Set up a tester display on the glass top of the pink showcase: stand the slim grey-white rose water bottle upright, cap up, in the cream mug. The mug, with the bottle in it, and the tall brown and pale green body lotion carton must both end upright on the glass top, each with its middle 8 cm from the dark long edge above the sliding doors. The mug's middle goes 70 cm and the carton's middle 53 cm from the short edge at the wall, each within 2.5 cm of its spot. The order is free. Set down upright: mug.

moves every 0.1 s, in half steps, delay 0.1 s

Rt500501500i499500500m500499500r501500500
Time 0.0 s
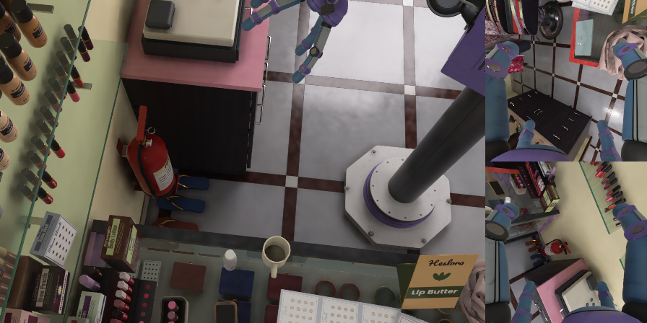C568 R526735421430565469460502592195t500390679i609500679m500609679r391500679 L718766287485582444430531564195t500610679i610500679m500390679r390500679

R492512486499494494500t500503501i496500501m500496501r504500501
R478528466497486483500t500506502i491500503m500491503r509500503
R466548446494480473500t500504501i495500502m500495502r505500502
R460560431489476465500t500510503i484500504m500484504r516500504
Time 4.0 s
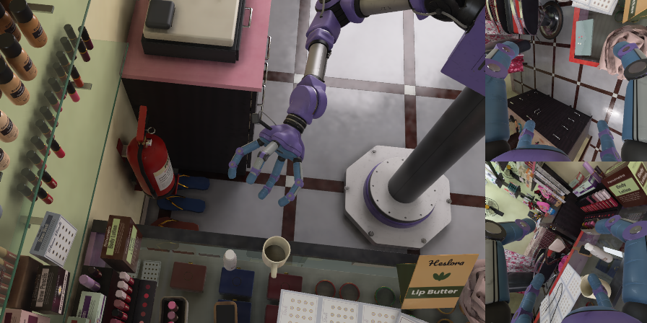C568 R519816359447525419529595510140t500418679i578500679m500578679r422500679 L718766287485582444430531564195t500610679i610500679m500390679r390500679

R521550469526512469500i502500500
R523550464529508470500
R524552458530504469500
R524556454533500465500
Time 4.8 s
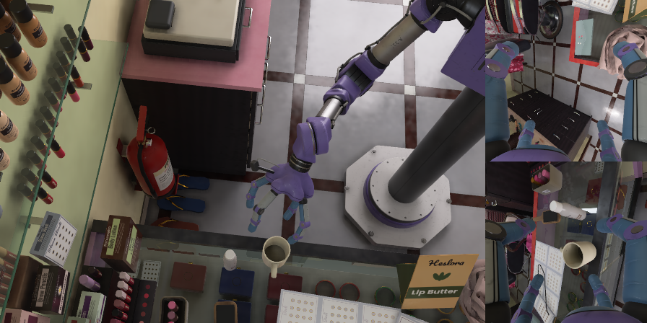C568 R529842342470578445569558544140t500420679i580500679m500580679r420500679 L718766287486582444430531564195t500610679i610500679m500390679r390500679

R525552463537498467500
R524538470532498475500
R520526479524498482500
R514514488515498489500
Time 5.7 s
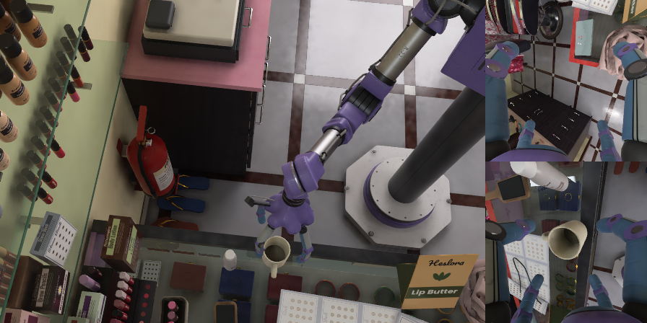C568 R536852335490593466577529557140t500420679i580500679m500580679r420500679 L718766287485582444430531564195t500610679i610500679m500390679r390500679

R496528493t500505500i495500500m500495500r505500500
R495558487i494500500m500494500r506500500
R493576483i496500500m500496500r504500500
R493572483t500509500i495500500m500495500r505500500
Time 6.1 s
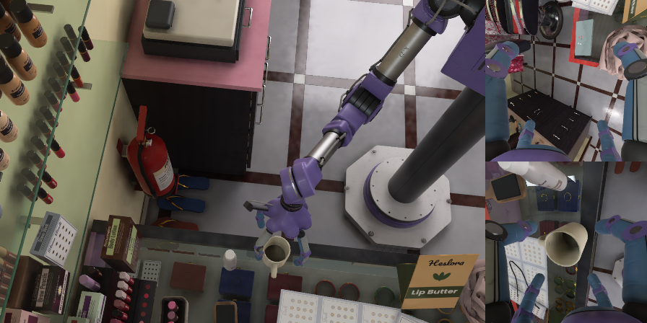C568 R535862333490594466577529557131t500424679i575500679m500575679r425500679 L718766287485582444430531564195t500610679i610500679m500390679r390500679

R494558485t500505500i495500500m500495500r505500500
R496540489i495500500
R499520494t500503500i495500500m500495500r505500500
Rt500505500i494500500m500494500r506500500
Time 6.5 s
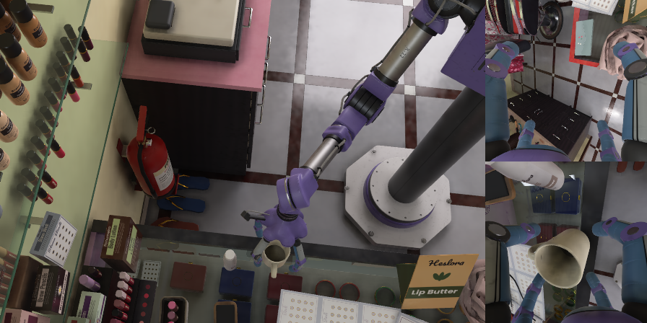C568 R534871331490593466577529557121t500430679i570500679m500570679r430500679 L718766287485582444430531564195t500610679i610500679m500390679r390500679

Rt500502500i497500500m500497500r503500500
Rt500505499i492500499m500492499r508500499
Rt500505500i496500500m500495500r505500500
Rt500512500i488500500m500488500r512500500
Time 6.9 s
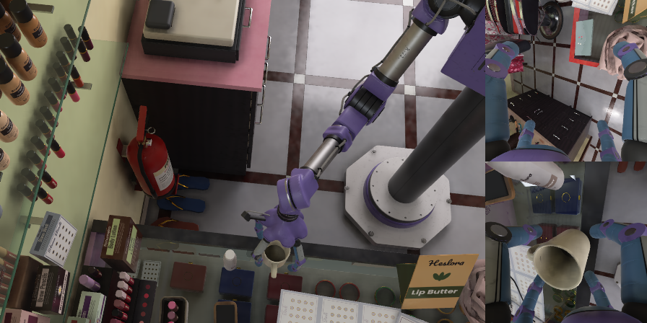C568 R534871331489593466577529557108t500436679i563500678m500563678r437500678 L718766287485582444430531564195t500610679i610500679m500390679r390500679

Rt500512500i488500500m500488500r512500500
Rt500512500i488500500m500488500r512500500
Rt500512500i488500500m500488500r512500500
Rt500504499i495500499m500495499r505500499
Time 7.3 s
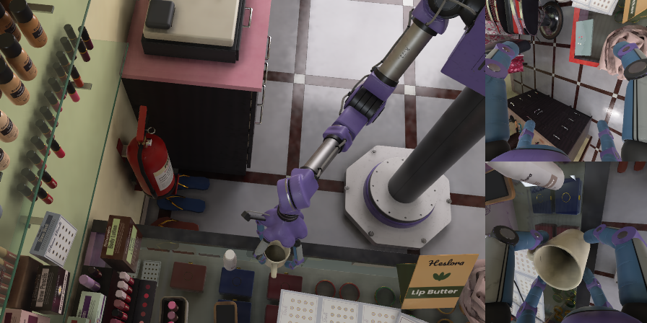C568 R534871331489593466577530556082t500449679i551500679m500550679r449500679 L718766287485582444430531564195t500610679i610500679m500390679r390500679

Rt500508497i489500496m500489496r511500496
Rt500513495i483500494m500482493r519500493
Rt500514495i482500494m500480493r521500493
Rr519500493
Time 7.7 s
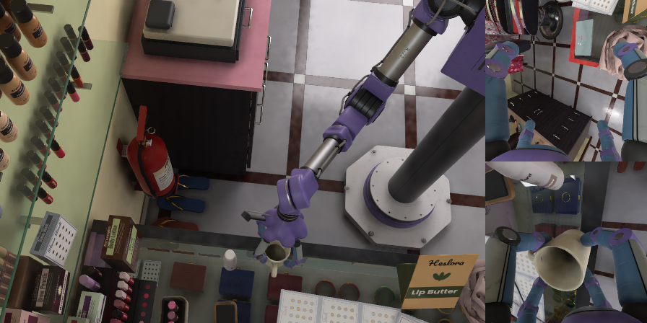C568 R534871331490593466577529557076t500452678i546500677m500547677r452500678 L718766287485582444430531564195t500610679i610500679m500390679r390500679

hold
hold
R500480500m499481494r518499494
R505464497
R526454489
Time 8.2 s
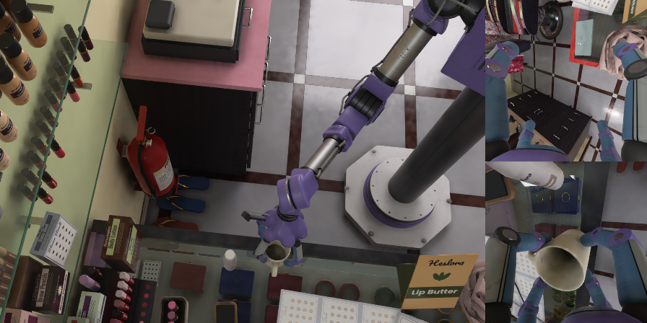C568 R534869331489593466577529556076t500452678i546500677m501547678r453500677 L718766287485582444430531564195t500610679i610500679m500390679r390500679

R552460482
R575476473
R588494468
R590506469
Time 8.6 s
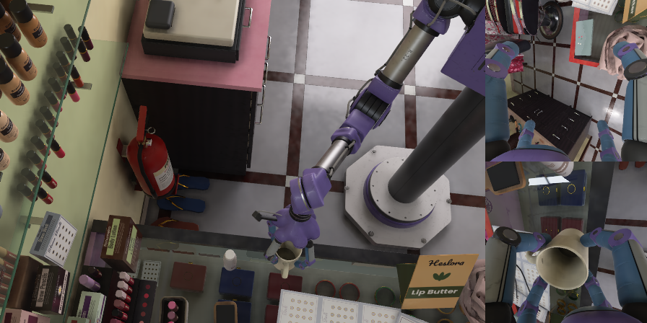C568 R545863326489593465577530556073t500453677i546500677m501546677r453500677 L718766287485582444430531564195t500610679i610500679m500390679r390500679

R582510471
R568510477
R550510483
R526504489
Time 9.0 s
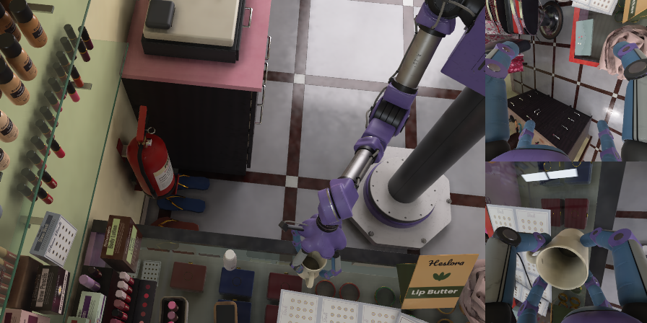C568 R561865321489593466577530556073t500453677i545500677m501546677r453500677 L718766287485582444430531564195t500610679i610500679m500390679r390500679

R510502497
hold
hold
R500498500i483499494m498483494
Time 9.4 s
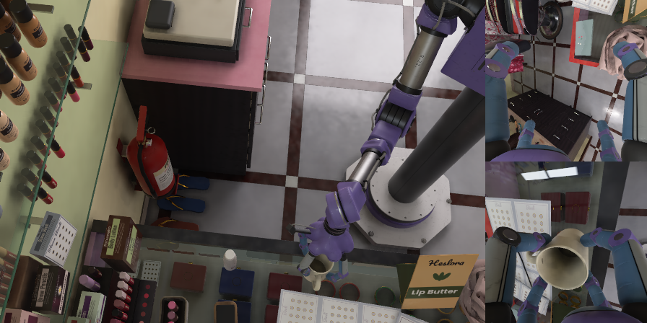C568 R564866320489593466577529556073t500453677i545500677m501546677r453500677 L718766287485582444430531564195t500610679i610500679m500390679r390500679

R499502498503500498500
R500508496511500498500
R497512495515500498500
R500514496514500496500
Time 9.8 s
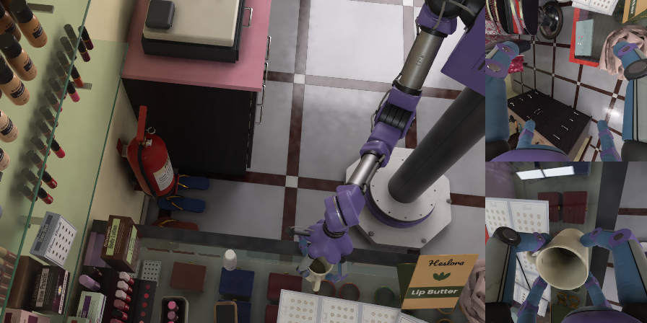C568 R563868319491595472577525558073t500453677i545500677m500546677r453500677 L718766287485582444430531564195t500610679i610500679m500390679r390500679

R499514498512500497500
R499514498511500498500
R501510497
hold
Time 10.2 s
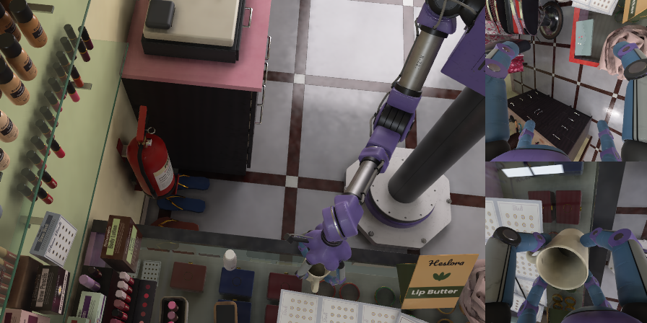C568 R563871319492597479578519560073t500453677i545500677m500546677r453500677 L718766287485582444430531564195t500610679i610500679m500390679r390500679

Ri483498493r518501494
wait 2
R500502500t500506498i491499497m499491497r509500497
Rt500500501i500500501m500499500r501500500
Rt500498500i502500500m500502500r498500500
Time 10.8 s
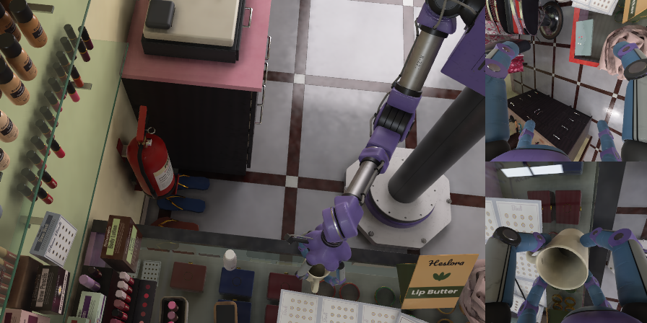C568 R563871319492597479578519560074t500452677i546500677m500546677r453500677 L718766287485582444430531564195t500610679i610500679m500390679r390500679

Rt500496500i504500500m500504500r496500500
Rt500489499i512500500m500512500r489500500
Rt500483501i520500501m500520501r482500501
Rt500487501i516500501m500516501r486500501
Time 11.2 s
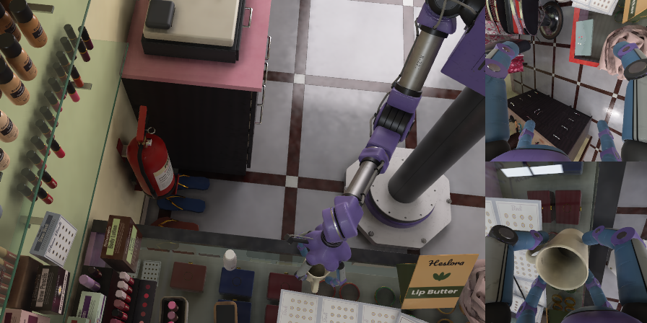C568 R563871319492597479578519560095t500441678i556500678m500557678r443499678 L718766287485582444430531564195t500610679i610500679m500390679r390500679

Ri509500501m500509501
hold
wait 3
R498468508500502500500
R490436515500504500500
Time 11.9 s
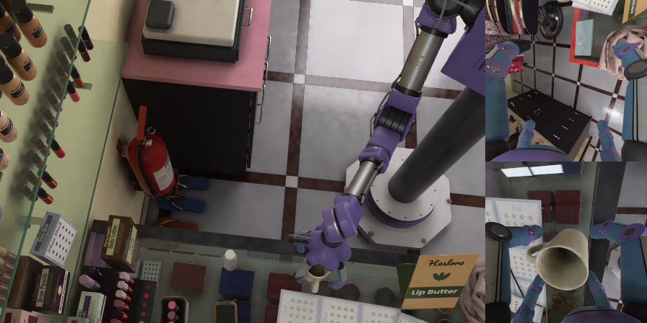C568 R563871319492597479578519560111t500435679i566500679m500566679r435499678 L718766287485582444430531564195t500610679i610500679m500390679r390500679

R466414517497512499500
R441416518496520500500t500505500i495500500m500495500r505501500
R414428515494528501500
R399446512491532501500t500510500i490500500m500490500r510500500
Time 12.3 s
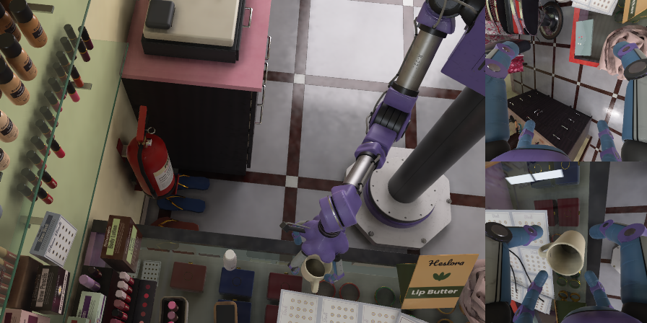C568 R555854323489597477584521551107t500437679i564500679m500564679r437500678 L718766287485582444430531564195t500610679i610500679m500390679r390500679

R392454509491534501500t500502500i496500500m500496500r503500500
R390456510491536501500t500507498i489500498m500489498r510500498
R391458507489536502500t500505500i495500500m500495500r504500500
R389460508490534503500t500510500i490500500m500490500r510500500
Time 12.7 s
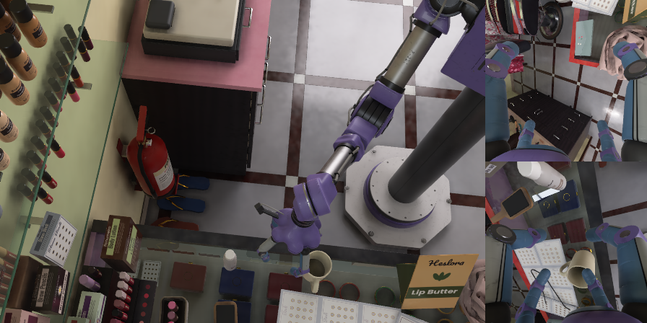C568 R532844325483595475593524526091t500444678i555500678m500555678r445500678 L718766287485582444430531564195t500610679i610500679m500390679r390500679

R389466508490534503500t500510501i491500501m500490501r510500501
R392474505490530503500t500501500i498500500m500498500r502500500
R409494502492522502500t500506498i489500497m500489497r510500497
R432510498495514503500t500501500i498500500m500498500r502500500
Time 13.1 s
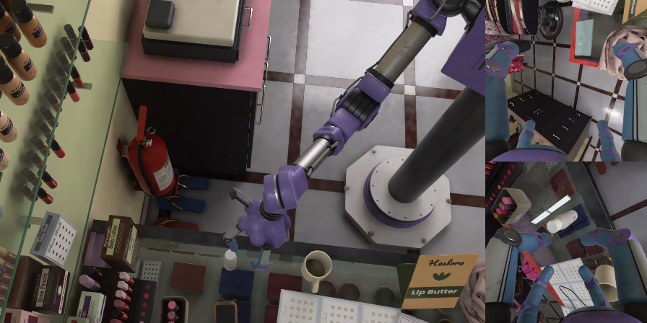C568 R509838326477594473597525503076t500452679i547500679m500547679r453500678 L718766287485582444430531564195t500610679i610500679m500390679r390500679

R464512498t500509498i489500497m500489497r511500497
R487504498t500501501i501500502m500501502r500500502
Rt500502499i495500499m500495499r504500499
R502502499t500507498i488500497m500488497r510500497
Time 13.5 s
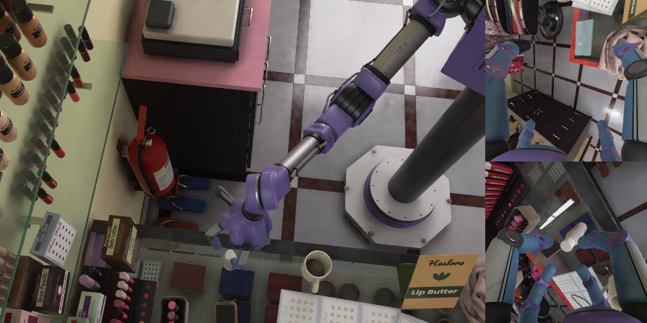C568 R502840326475593473597526499063t500457678i541500678m500541678r459500677 L718766287485582444430531564195t500610679i610500679m500390679r390500679

Rt500499501i503500501m500503501r497500501
Ri506500502
R500504500t500498502i506500503m500507503r495500503
R495520496t500501500i496500500m500496500r503500500
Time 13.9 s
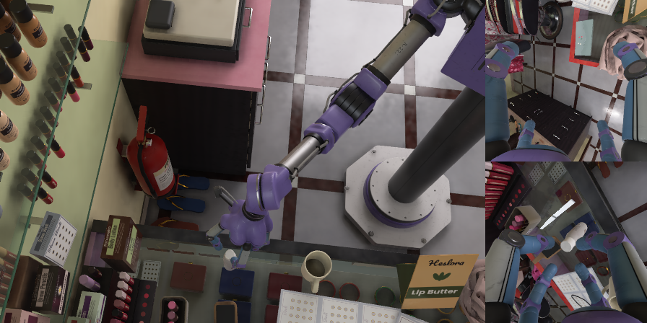C568 R502840326474593473596526499064t500457678i541500678m500541678r458500678 L718766287485582444430531564195t500610679i610500679m500390679r390500679

R493538492t500504500i496500500m500496500r503500500
R493546492t500504500i497500500r504500500
R493542492i498500501m500498501r503500501
R493534495t500501500i501500500m500501500r500500501
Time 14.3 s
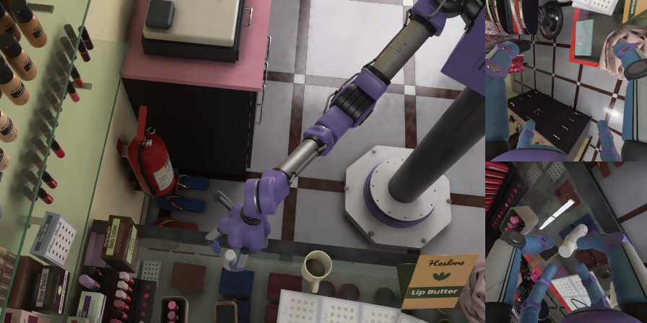C568 R501847325475593473597526499057t500461678i538500679m500538678r462500678 L718766287485582444430531564195t500610679i610500679m500390679r390500679

R495526496t500503499i494500498m500494498r504500498
R496514498t500502501i499500500m500498500r502500500
Rt500503499i493500498m500494498r507500498
Rt500507497i489500496m500489496r512500496
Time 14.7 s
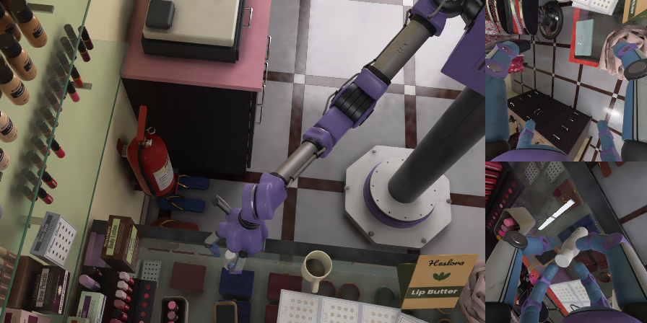C568 R500852324474593473596526499051t500464679i535500678m500535678r464500678 L718766287485582444430531564195t500610679i610500679m500390679r390500679

Rt500502500i498500500m500498500r501500500
Rt500504499i496500499m500496499r503500499
Rt500505502i497500503m500497503r503500503
Rt500509501i492500502m500493502r507500502
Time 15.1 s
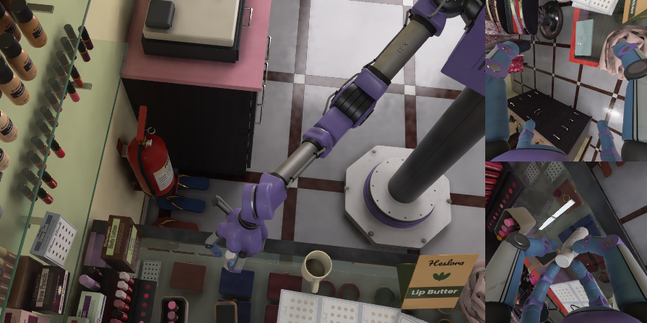C568 R500852324474593473596527499041t500468677i529500677m500529677r470500677 L718766287485582444430531564195t500610679i610500679m500390679r390500679

Rt500509502i492500502m500492502r508500502
Rt500505500i499500500m500497500r504500500
Rt500505498i492500496m500492496r509500496
Rt500508495i486500493m500487493r514500493
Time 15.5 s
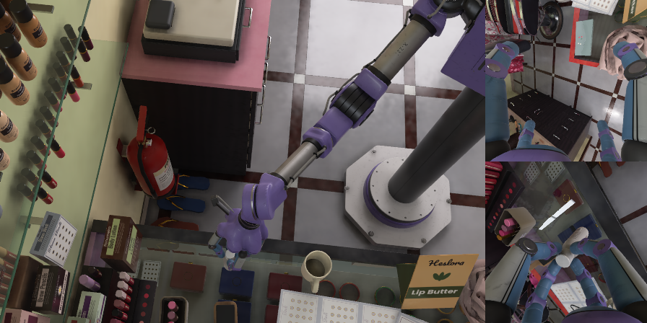C568 R500852324474593473596527499027t500477679i523500679m500523679r476500679 L718766287485582444430531564195t500610679i610500679m500390679r390500679

Rt500509495i484500492m499485492r515500492
Ri486500493r514500493
Rt500506497i489500495m500489495r511500495
Ri490500495
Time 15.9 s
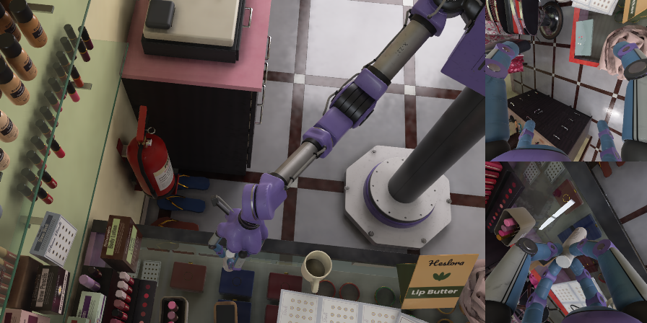C568 R500852324474593473596526499023t500478678i521500678m500521678r478500678 L718766287485582444430531564195t500610679i610500679m500390679r390500679

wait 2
R499480503t500510495i483500491m500484491r516500491
R495462507496502500500t500512493i480500489m500480489r520500489
R482456524488510500500t500514492i478500487m500478487r522500487
R469466546484516500500r521500488
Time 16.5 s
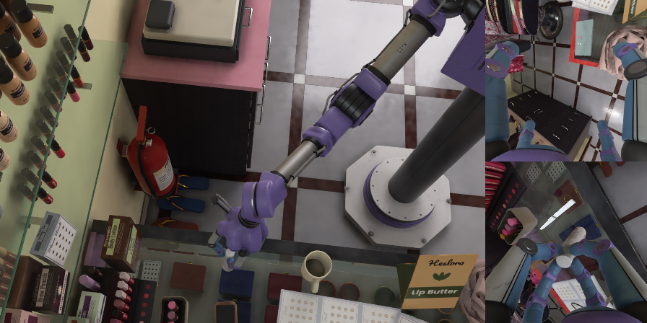C568 R499847325474592471596527497022t500479677i520500678m500521678r479500678 L718766287485582444430531564195t500610679i610500679m500390679r390500679

R456484564478520499500t500515492i475500485m500476486r524500486
R450498573474524499500t500517490i472500482m500473483r527500483
R447506577471526498500t500518489i471500481m500472482r528500482
R448506574471524498500
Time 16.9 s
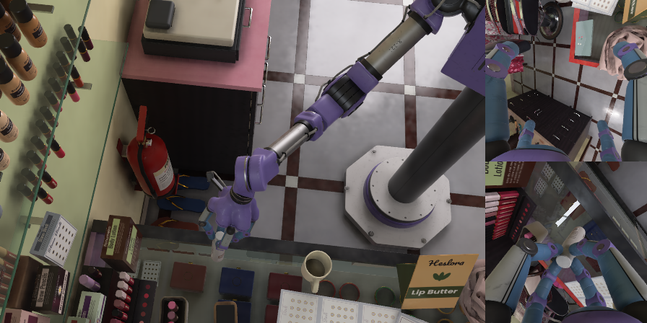C568 R490844338468587461594524478021t500479677i520500678m500520678r479500677 L718766287485582444430531564195t500610679i610500679m500390679r390500679

R450504573472524500500
R450504573472524500500
R450504573472524500500
R450506573471524498500
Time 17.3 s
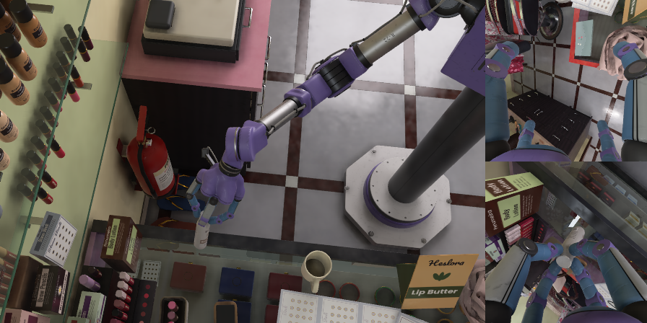C568 R479845353461578451589517457021t500479677i520500677m501520677r479500677 L718766287485582444430531564195t500610679i610500679m500390679r390500679

R449506571471524498500
R448508569472526500500
R443510565472526500500
R442514559472524500500
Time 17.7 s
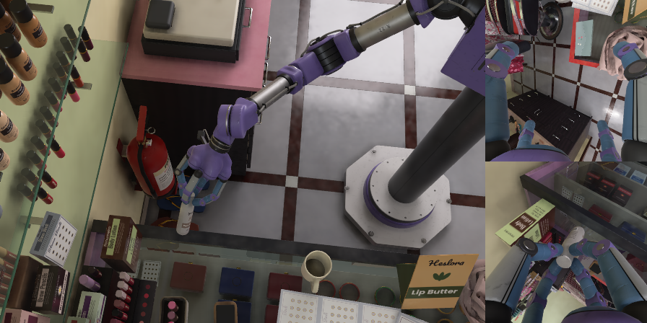C568 R468846367452568445579506439021t500479677i520500677m501520677r479500677 L718766287485582444430531564195t500610679i610500679m500390679r390500679

R436518553472524500500
R435522547472526500500
R429526541472526500500t500517490i471501481m499472482r527499483
R427530533472526500500
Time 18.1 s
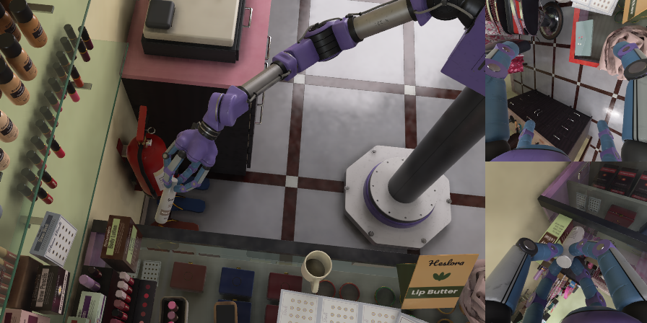C568 R454849378442557442567492426021t500480677i520500677m501520678r479500677 L718766287485582444430531564195t500610679i610500679m500390679r390500679

R424532525473524502500
R428534516476522502500
R439532510482520501500
R452524505487516501500
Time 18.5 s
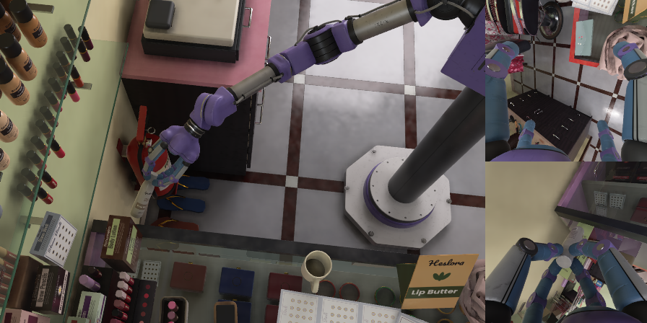C568 R439855383433546442554477419021t500480677i520500677m500520677r479500677 L718766287485582444430531564195t500610679i610500679m500390679r390500679

R474514499491510501500
hold
hold
R501500497
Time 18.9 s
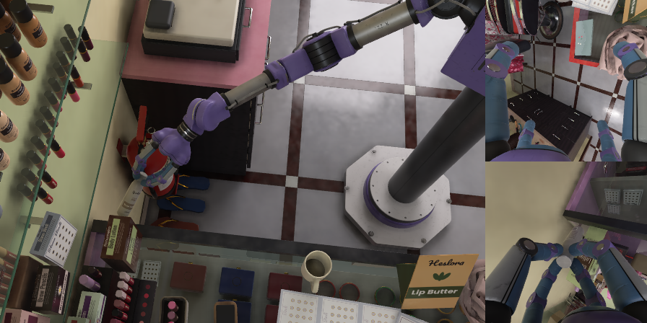C568 R434858383430543444550473417021t500480677i520500677m500520677r479500677 L718766287485582444430531564195t500610679i610500679m500390679r390500679

hold
hold
R495506487498504501500
R487512473496506500500
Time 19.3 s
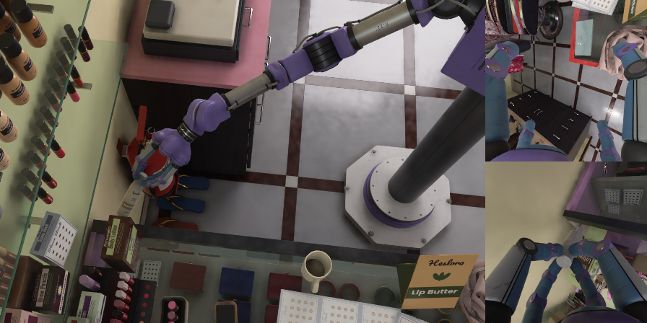C568 R433858383429543444549473417021t500480677i520500677m500520677r479500677 L718766287485582444430531564195t500610679i610500679m500390679r390500679

R482518462495508499500
R481516460496510500500
R484514461497508499500
R485510467
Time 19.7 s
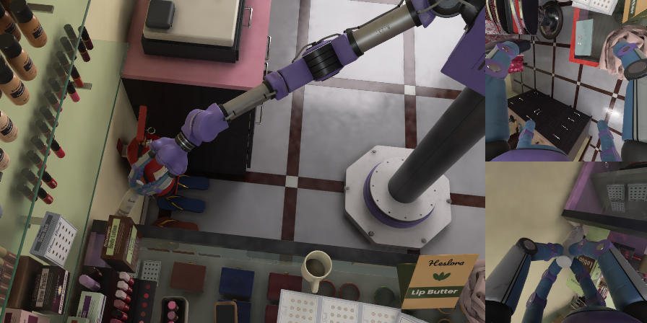C568 R430861376427542447545470416021t500480677i520500677m500520677r479500677 L718766287485582444430531564195t500610679i610500679m500390679r390500679

R487504477
R494502485500502500500
R502500492t500516491i470501480r527498483
R513500495
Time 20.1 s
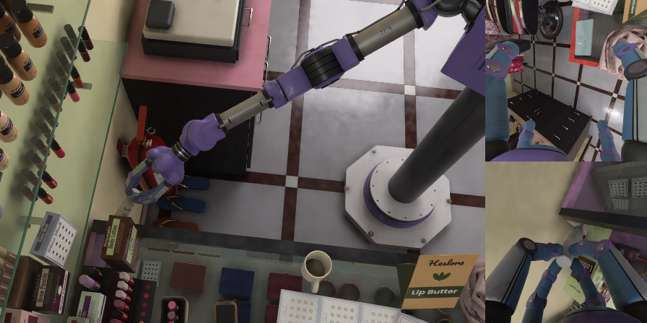C568 R428862371426542447543470415021t500480677i520500677m500520677r479500677 L718766287485582444430531564195t500610679i610500679m500390679r390500679

R521502500
R526500501
R527500503
R529498502
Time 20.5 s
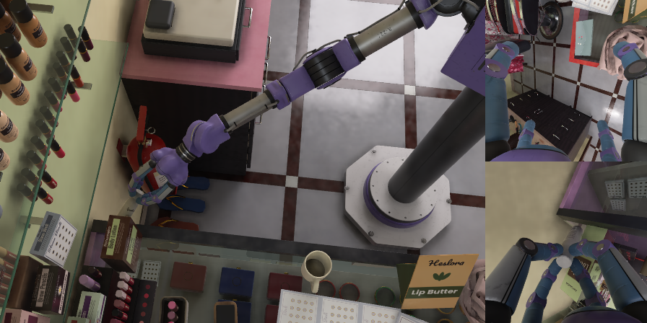C568 R432862371426542448543470415021t500480677i520500677m500520677r479500677 L718766287485582444430531564195t500610679i610500679m500390679r390500679

R529498502
R527498503
R517500502
hold
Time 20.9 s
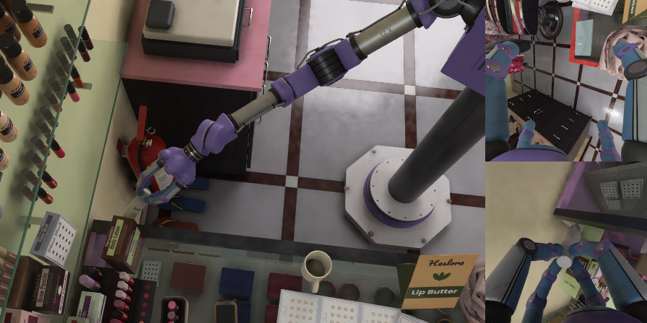C568 R437862372425542448542470414021t500480677i520500677m500520677r479500677 L718766287485582444430531564195t500610679i610500679m500390679r390500679

hold
R502498499
Rm501472481r527499483
R497500502
R487500505
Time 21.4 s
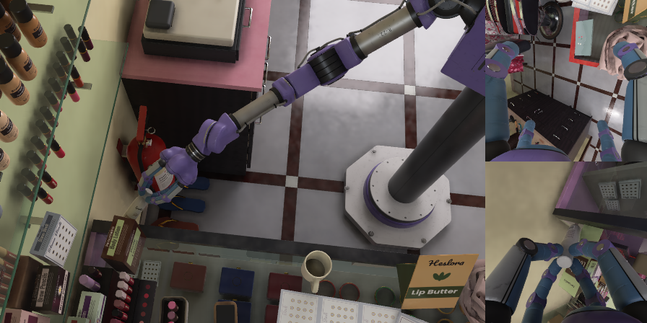C568 R437862372425542448543470415021t500480677i520500677m500520677r479500677 L718766287485582444430531564195t500610679i610500679m500390679r390500679

R477500504
R472498500497496499500
R475500496498494497500
R480500493497492495500
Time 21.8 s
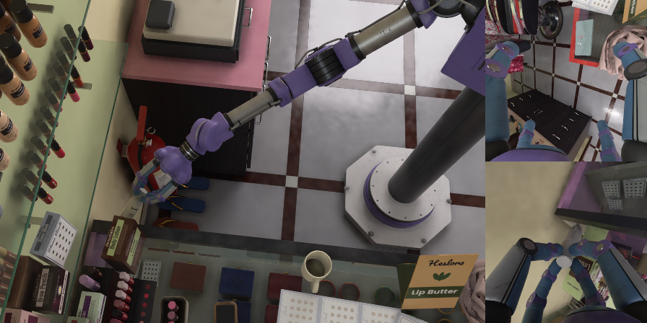C568 R432862372427542446544469416021t500479677i520500677m500520677r479500677 L718766287485582444430531564195t500610679i610500679m500390679r390500679

R486500492497488495500
R493498495497486495500
R502496499497490495500
R514498501
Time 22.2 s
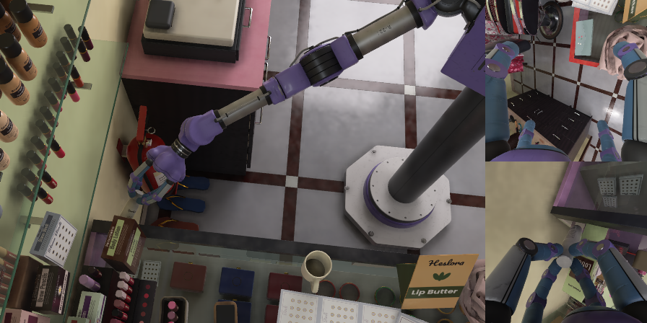C568 R431862371433543439550465421021t500480677i520500677m500520677r479500677 L718766287485582444430531564195t500610679i610500679m500390679r390500679

R528500500
R537500500
R539498500
R541498499498498501500
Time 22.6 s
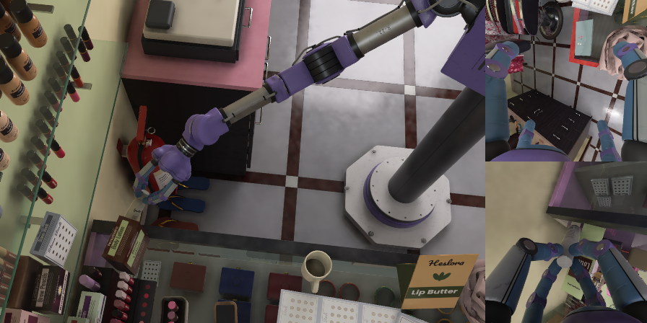C568 R437862371433544440549465420021t500480677i520500677m500520677r479500677 L718766287485582444430531564195t500610679i610500679m500390679r390500679

R540498498
R539498496
R539498496t500515492i469501479m501472482r527499484
R538500494
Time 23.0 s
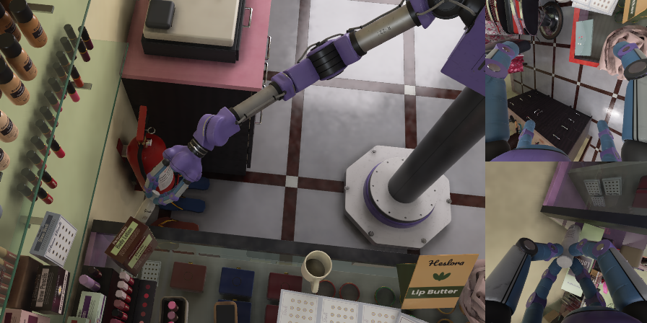C568 R445862370433544440549465420021t500480677i520500677m500520677r479500677 L718766287485582444430531564195t500610679i610500679m500390679r390500679

R537500492
R536500491
R532500491
R527498491
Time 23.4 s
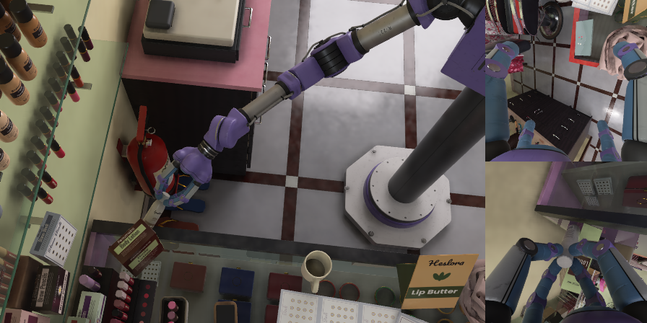C568 R452862369433543439549465420021t500480677i520500677m500520677r479500677 L718766287485582444430531564195t500610679i610500679m500390679r390500679

R519498493
R510498497
hold
hold
